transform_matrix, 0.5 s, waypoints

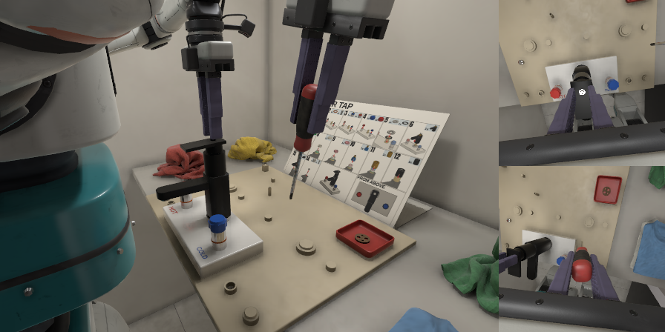R 395 -112 303, 0 21 -98, 0 -98 -21, 29. L 332 100 252, 0 0 -100, 0 -100 0, 24. Base. Camera 117 -397 382, 49 79 -36, 85 -53 -2
right matrix: 1.000 0.002 -0.003 0.395 0.002 -0.977 0.212 -0.112 -0.002 -0.212 -0.977 0.303; gripper: 0.029
left matrix: 1.000 -0.003 -0.001 0.332 -0.003 -1.000 -0.003 0.100 -0.001 0.003 -1.000 0.252; gripper: 0.024
base: 0.000 0.000 0.000

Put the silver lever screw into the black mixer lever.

right matrix: 1.000 0.002 -0.002 0.395 0.002 -0.977 0.212 -0.111 -0.002 -0.212 -0.977 0.310; gripper: 0.000
left matrix: 1.000 -0.003 0.000 0.332 -0.003 -1.000 -0.003 0.100 0.000 0.003 -1.000 0.265
